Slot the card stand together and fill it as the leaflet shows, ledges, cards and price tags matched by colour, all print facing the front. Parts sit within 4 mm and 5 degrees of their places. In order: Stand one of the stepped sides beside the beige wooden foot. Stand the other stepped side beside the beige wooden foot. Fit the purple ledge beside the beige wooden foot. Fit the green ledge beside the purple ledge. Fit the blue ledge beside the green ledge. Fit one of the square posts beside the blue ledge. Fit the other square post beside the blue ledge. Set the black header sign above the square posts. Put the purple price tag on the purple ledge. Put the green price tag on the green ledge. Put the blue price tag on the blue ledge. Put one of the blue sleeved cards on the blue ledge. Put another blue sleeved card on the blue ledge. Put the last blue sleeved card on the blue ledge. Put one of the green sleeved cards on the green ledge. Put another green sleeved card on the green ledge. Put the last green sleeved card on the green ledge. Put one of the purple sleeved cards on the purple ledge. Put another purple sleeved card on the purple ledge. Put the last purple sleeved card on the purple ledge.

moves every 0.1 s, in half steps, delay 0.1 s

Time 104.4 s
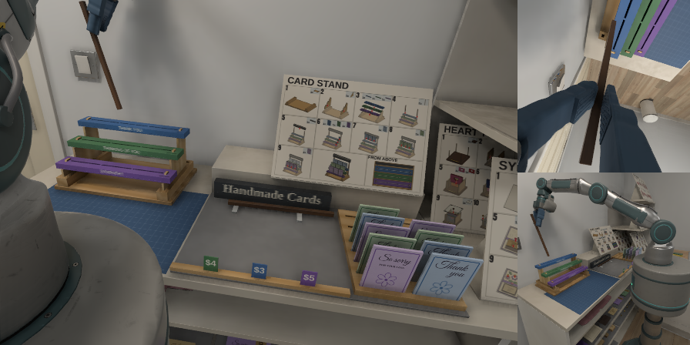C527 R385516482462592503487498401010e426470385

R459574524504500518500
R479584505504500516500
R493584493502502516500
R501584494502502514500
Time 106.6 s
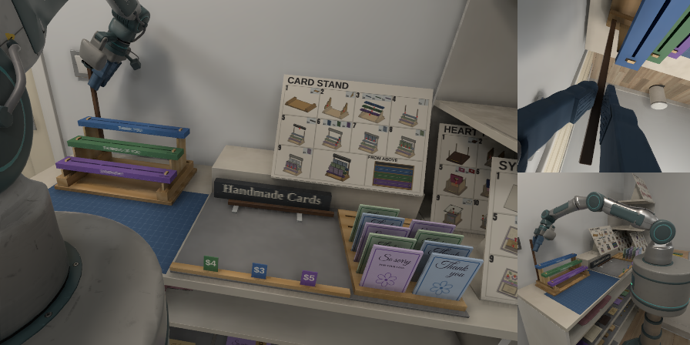C527 R377556487444582506487498401010e427481390

R501506496
R499508496
R499508496
R499508494
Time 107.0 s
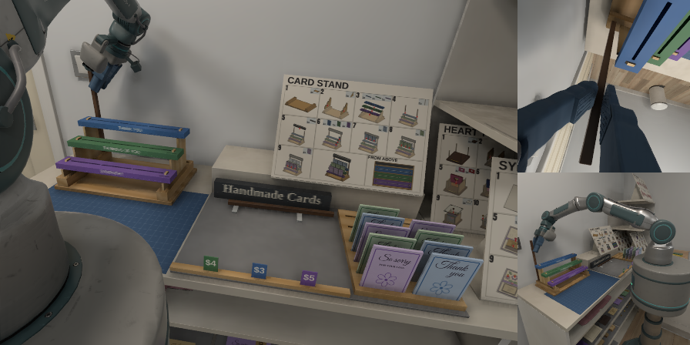C527 R377557487444582506487498401010e427481391

R499506494
R499506496
R499508496
R499510496
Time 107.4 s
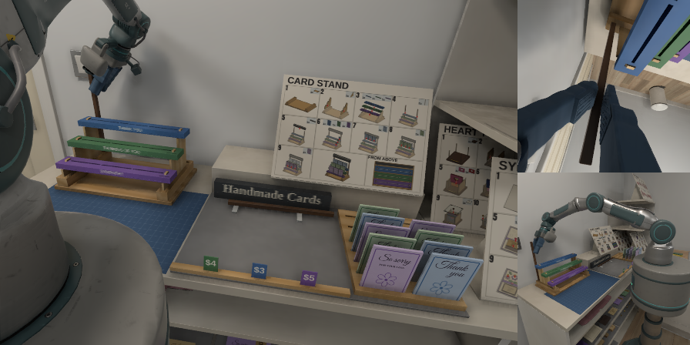C527 R377559486444582506487499401010e427482391

R499506496
R499506496
R499508496
R501508496
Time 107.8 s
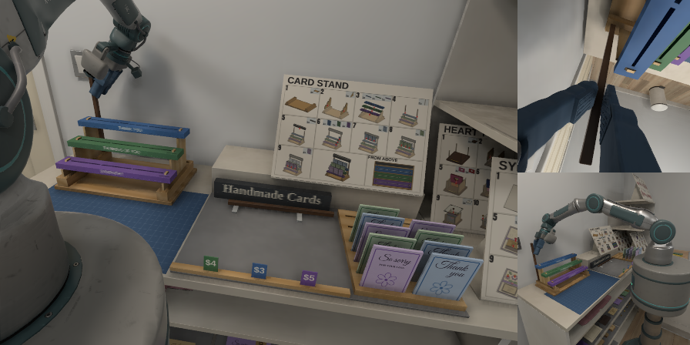C527 R377562486444582506487499401010e426483391

hold
R499498496
hold
hold
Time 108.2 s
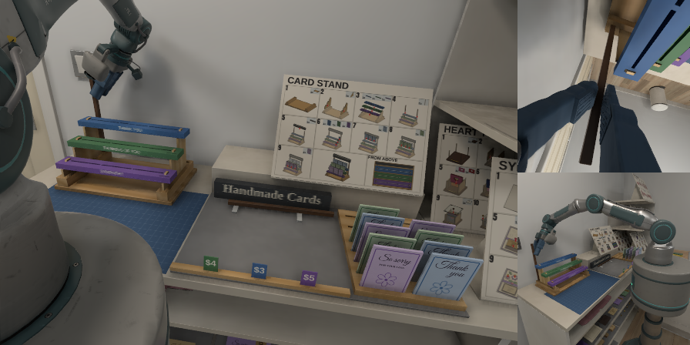C527 R377563486443582506487499401010e427483391

hold
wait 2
R499498496500500500514
R499498496500500500512
hold
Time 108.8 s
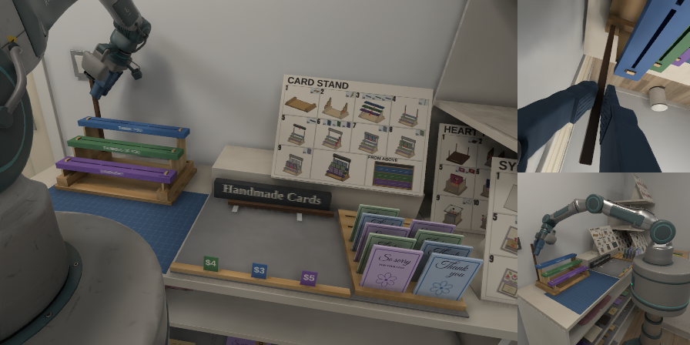C527 R377563486443582506487499401010e427483391

hold
hold
R501496494
R501496492
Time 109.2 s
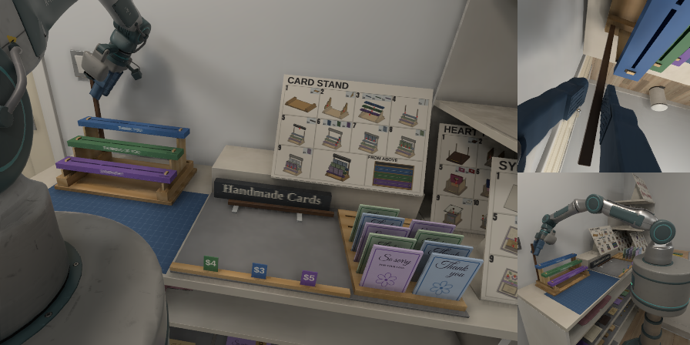C527 R377563486444582506487498401022e427483391

R503490492
R507484493
R517474494
R525468492500500500523
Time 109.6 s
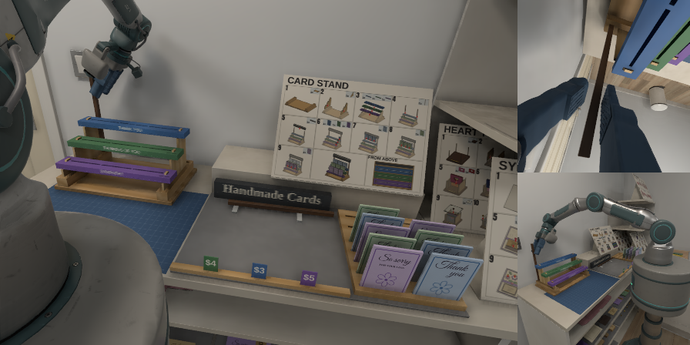C527 R378561485443582506487499401022e427481391

R540468484
R553478474500500498500
R567494462499500494500
R578510453499500492500
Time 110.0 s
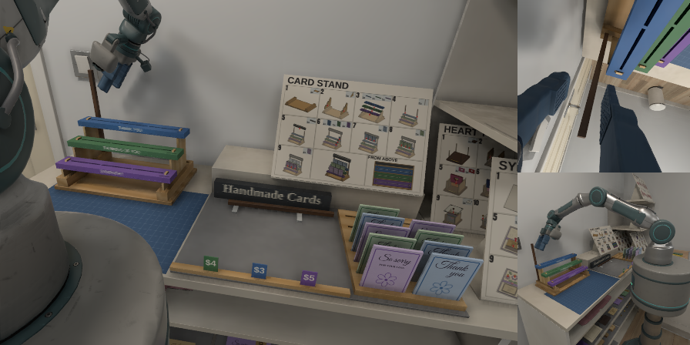C527 R388556482444583506487499401045e431474388

R583520444499500490500
R586526439498498488500
R586528437498498488500
R586528436498498488500
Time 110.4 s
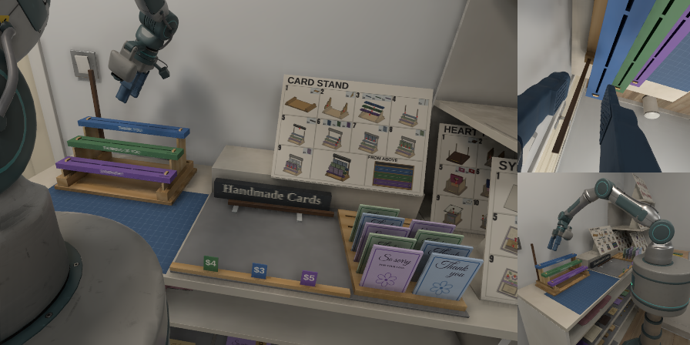C527 R404560472449586506487499401045e438463382

R587528438498498486500
R587528438498500484500
R587528441498500484500
R585528441496498484500
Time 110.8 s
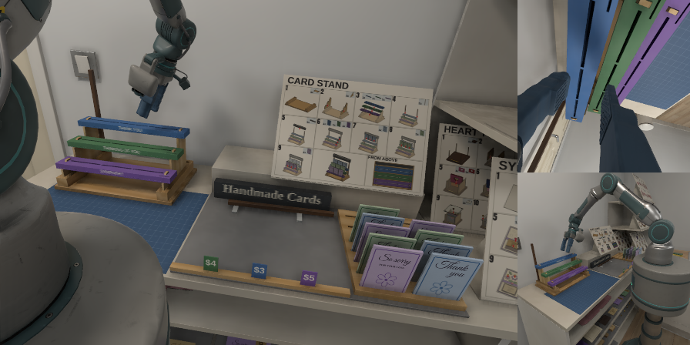C527 R426568457458591505487500401045e445455376

R585526441496498484500
R587526441498498484500
R585526441498498484500
R584528442498500484500
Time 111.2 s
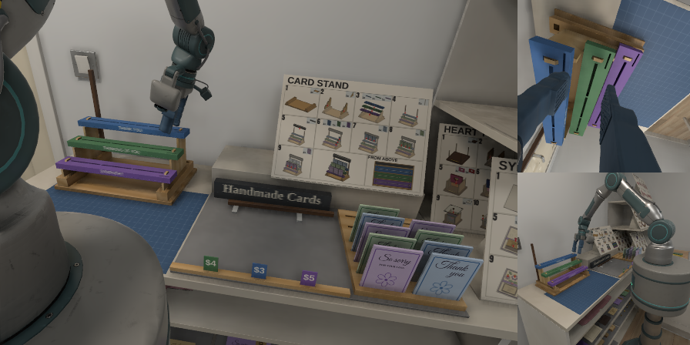C527 R445574445468595503488500401045e452451371

R584530444498500484500
R586532443498498484500
R590532445498498484500
R591532450498500484500
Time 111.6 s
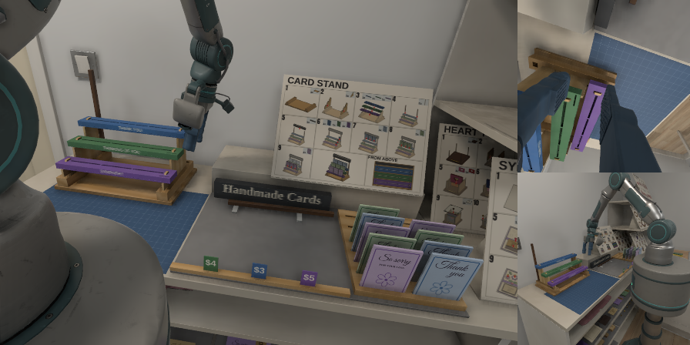C527 R464581432478597502489500401045e459449368

R589532452498500484500
R587532452498500484500
R592532456498500486500
R596532461498498486500
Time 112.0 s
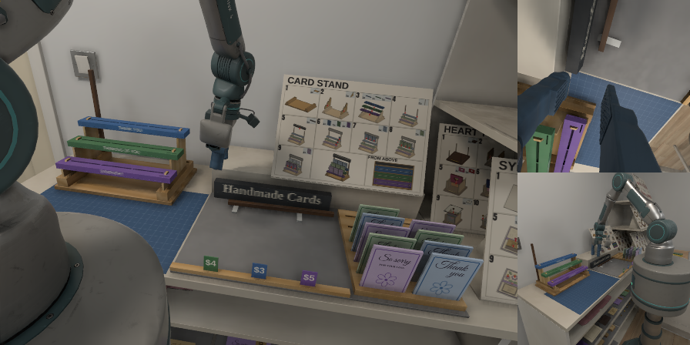C527 R483588422488599502489500401045e467450366

R593538468498498486500
R586546477499500488500
R569556485499500490500
R547566491499500490500
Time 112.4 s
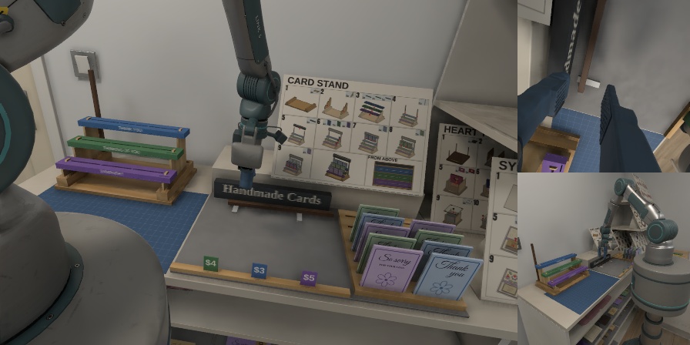C527 R503598416495600501490500400045e478455366

R525562493499500492500
R510552497499500494500
R502538498
R500522498
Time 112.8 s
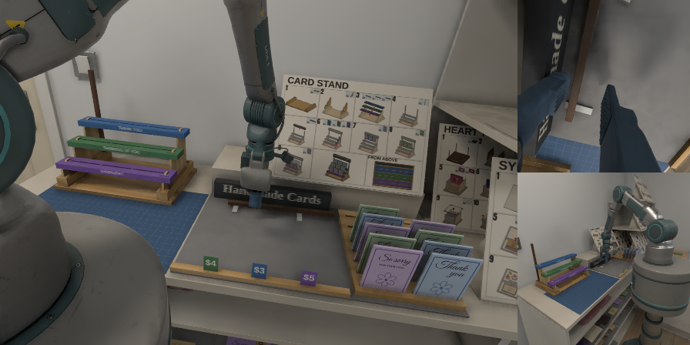C527 R508611415499600499490499400045e483465371

R500508500
hold
hold
hold
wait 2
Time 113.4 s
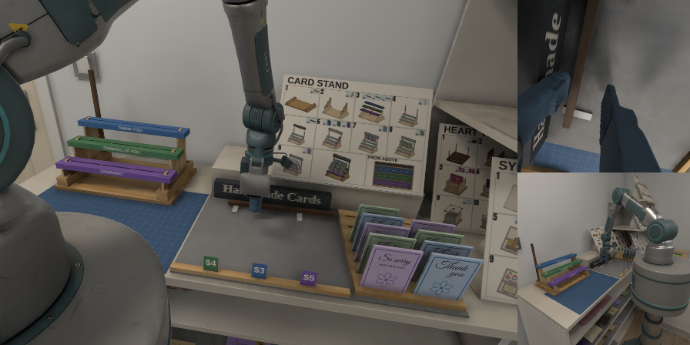C527 R508613415500600500490500400045e484467373

hold
R496498498
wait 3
R500504498
R500510500
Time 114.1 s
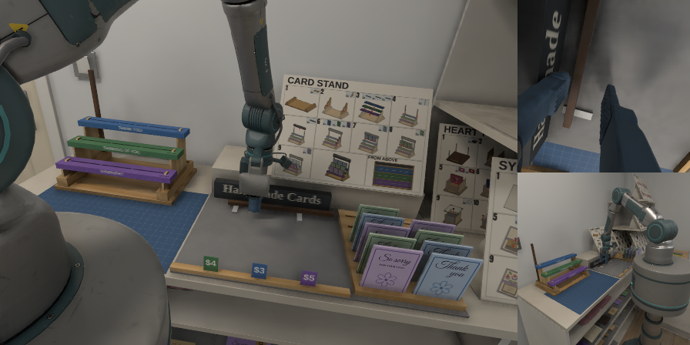C527 R508613416500600500490500400045e483467373

R500512500
R500508498
R497504486
R496498478
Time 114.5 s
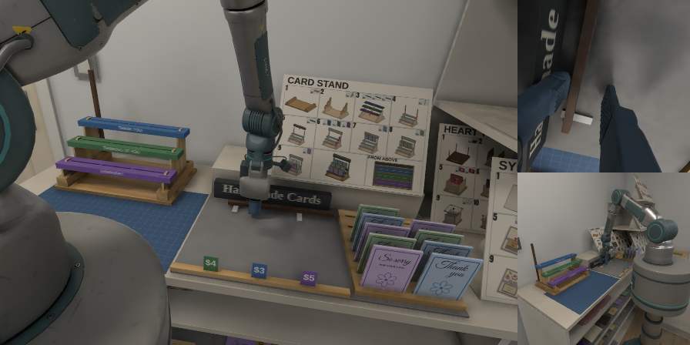C527 R508616416500600500490500400045e484469374

R496484484
R499474494502500498471
R500480500499498492500
R498490502499498486500
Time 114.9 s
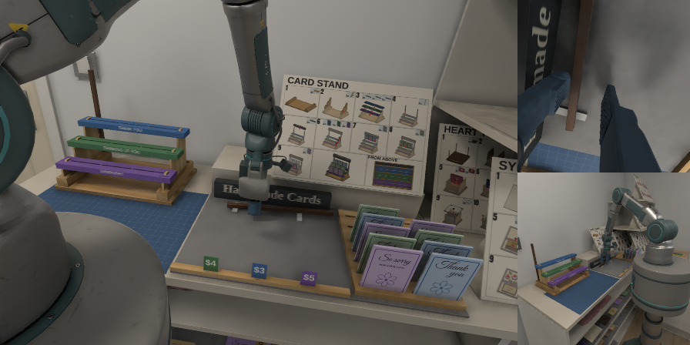C527 R508614413500600500490500400045e484466372

R497494506498498478500
R497492508499496470500
R497492508499494466500
R497492508499494466500
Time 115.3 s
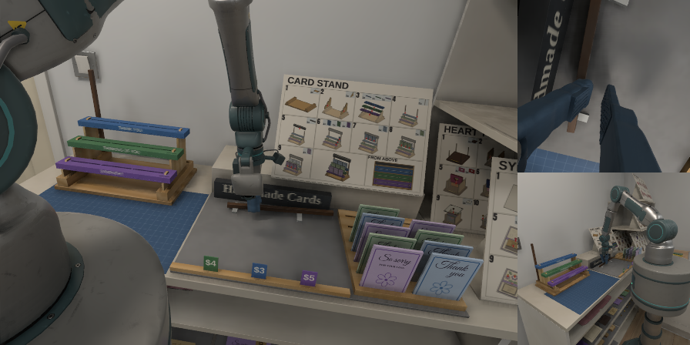C527 R508613415516599499492500400016e478465374

R499494508498496466500
R499492512498496464500
R499490514498496464500
R496490512499496466500
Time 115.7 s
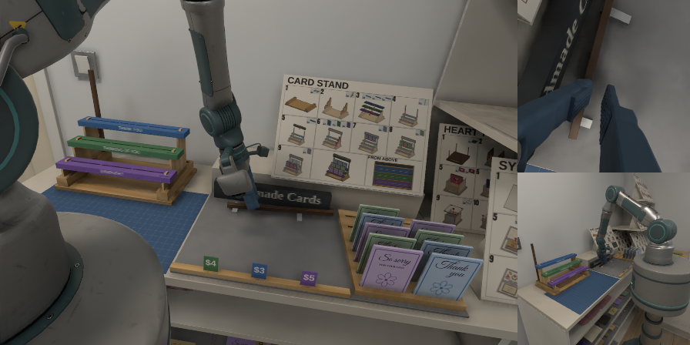C527 R508612417537593499496500400016e468466379

R496492508499496468500
R498492508499496472500
R498494504500496480500
R498494502502498488500
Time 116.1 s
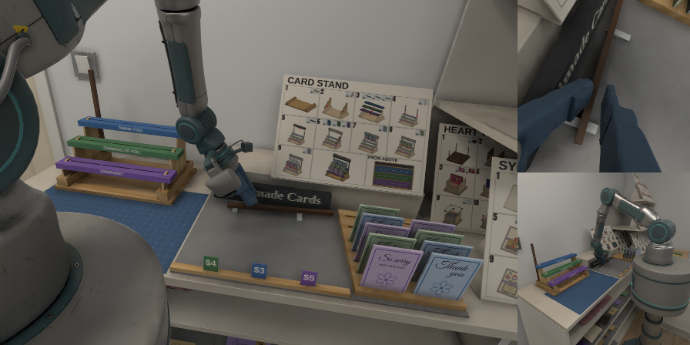C527 R507610420560580500500500400016e460471384

hold
R498496498500500498500
hold
hold
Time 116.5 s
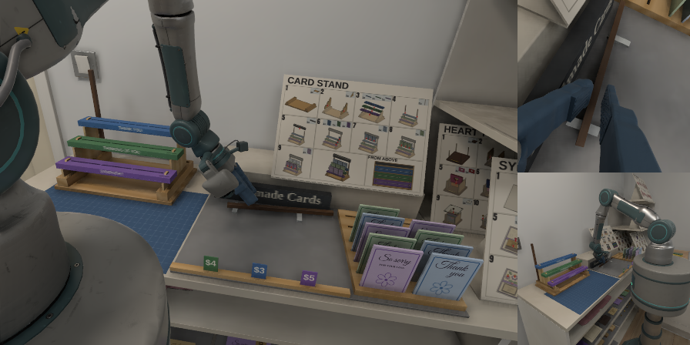C527 R507610421564577501500500400016e458472385

R494502498500502500500
R490504500
R486506502500504500500
R486506502500504500500
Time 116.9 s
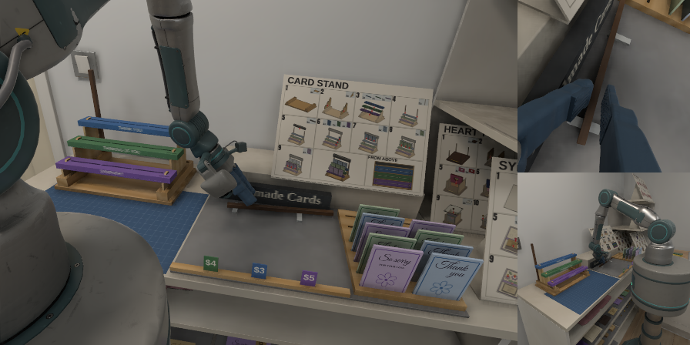C527 R506611421564577500500500400016e457473386

R496508500
R508510498500502500500
R512514496
R512514498
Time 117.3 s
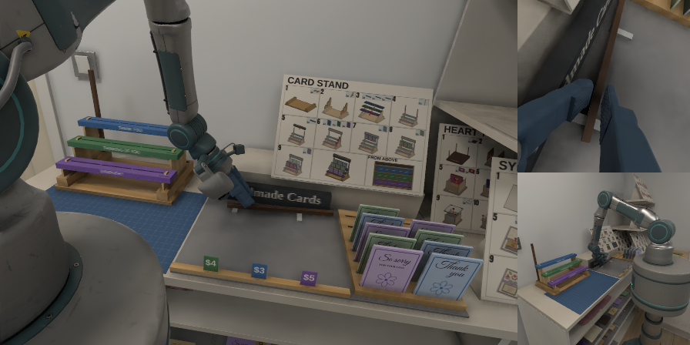C527 R505613422564577498497500400016e457475387

R510512498
R508508498
R504504498
hold
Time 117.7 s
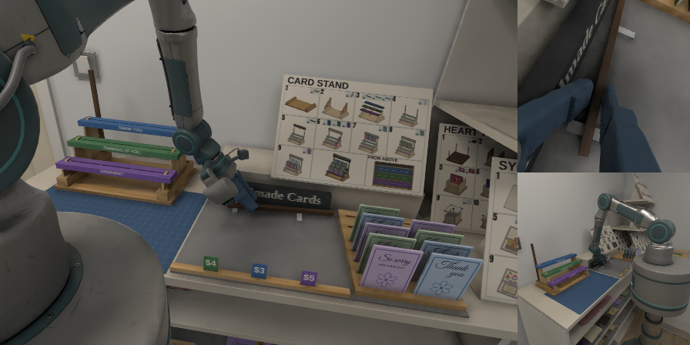C527 R508616422564577498497500400016e459478388

hold
R500496498500500500484
R498496498
hold
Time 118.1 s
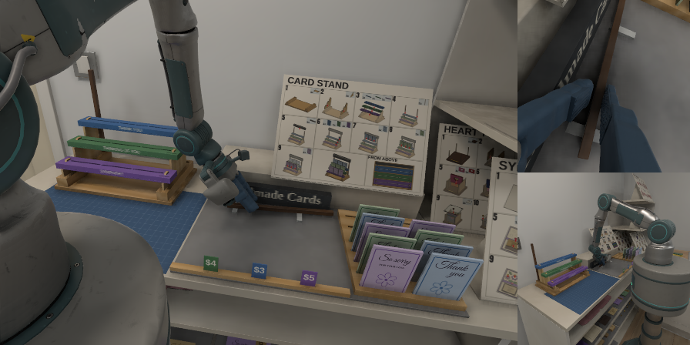C527 R508617422564577498497500400016e459479388

hold
hold
hold
hold
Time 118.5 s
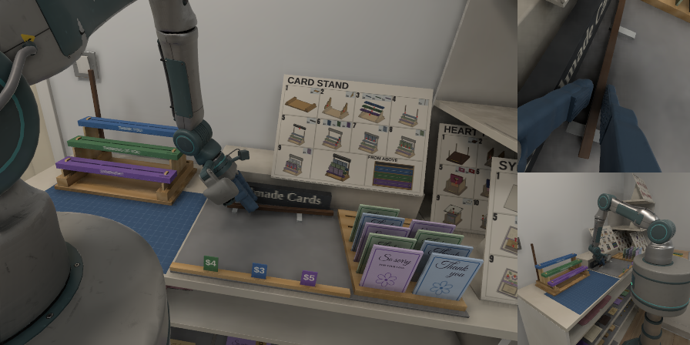C527 R508617422564577498497500400016e459479388

hold
hold
hold
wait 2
R500486498
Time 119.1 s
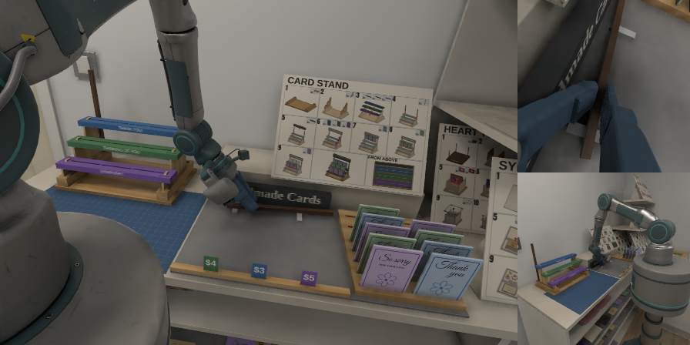C527 R508617422564577498497500400010e459479388

R498470498
R496444496502500506500
R494420496502500512500
R492400498501502520500
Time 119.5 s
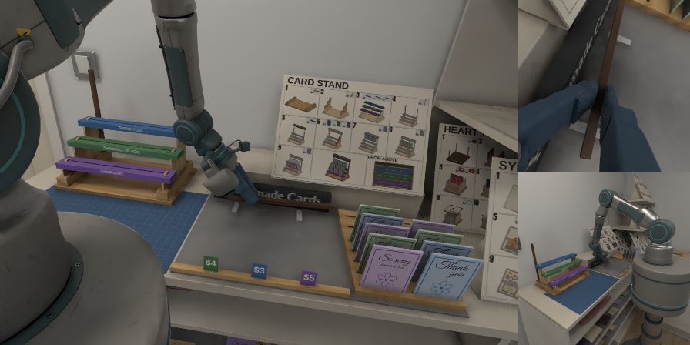C527 R508608422562579499497501400010e459473386

R490392500501502524500
R482392507501502528500
R474396509501502530500
R463398514501502532500
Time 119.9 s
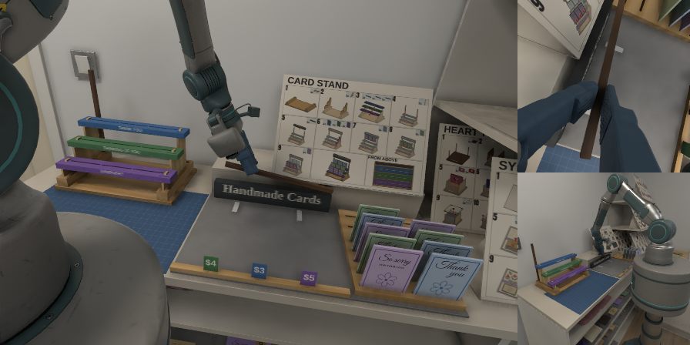C527 R505586423546589499496501400010e460453372

R453400514502502536500
R445404519502502538500
R439410523502502540500
R436414530502502540500
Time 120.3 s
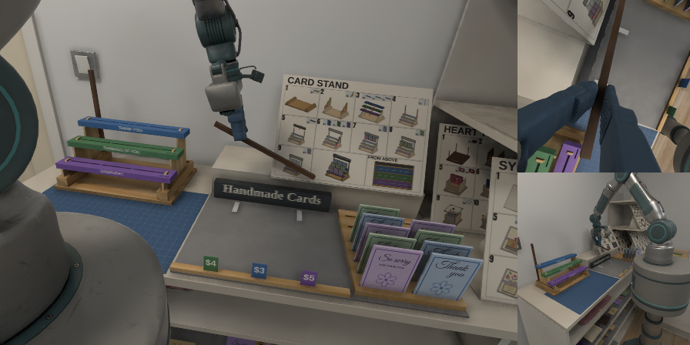C527 R495565427522597500494501400010e459441359

R434418534505502540500
R437422540503502540500
R439424547503502540500
R438428555503502540500
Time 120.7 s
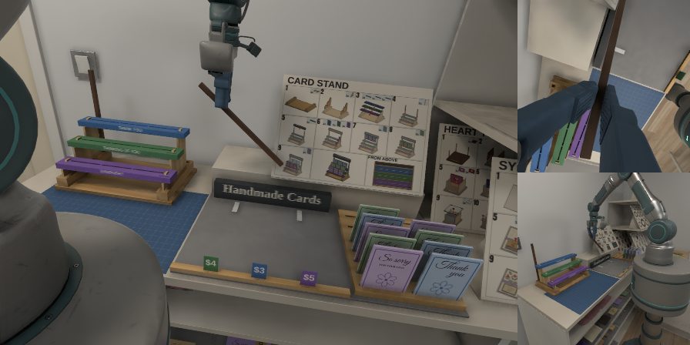C527 R483550433498600502492501400010e459437354

R435432562503502540500
R433438566503502540500
R436442572504502540500
R439448580504502540500
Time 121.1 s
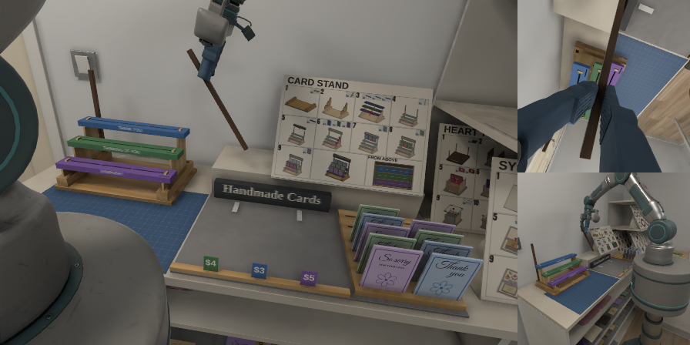C527 R468534449467594504490501400010e461442359

R440456584504502540500
R442476584504502538500
R446498580504502534500
R457534563503504530500
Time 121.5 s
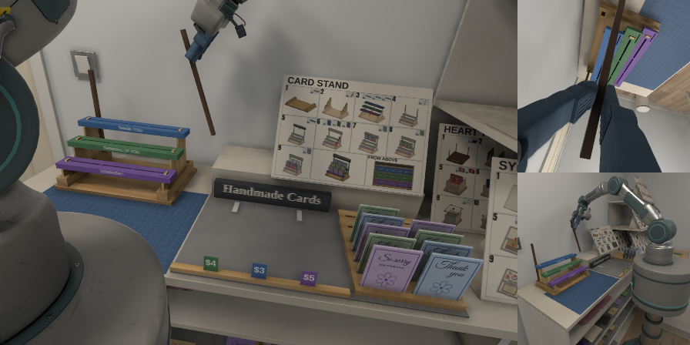C527 R456527467443582506489499401010e464455372

R467566542505504528500
R480580519505502526500
R492580503503502522500
R496568497500502516500
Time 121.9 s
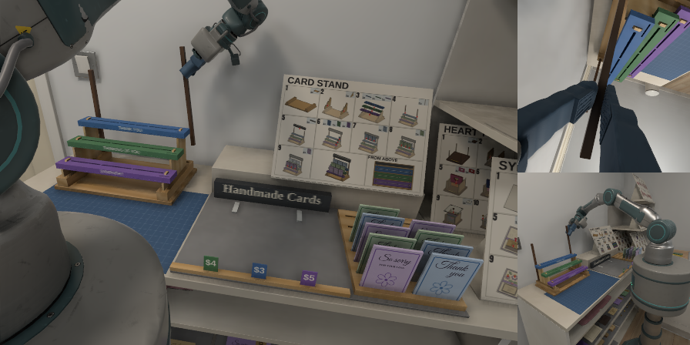C527 R450539476430571508488500401010e467470382

R495554495501502510500
R495536497
R495520497
R497506496
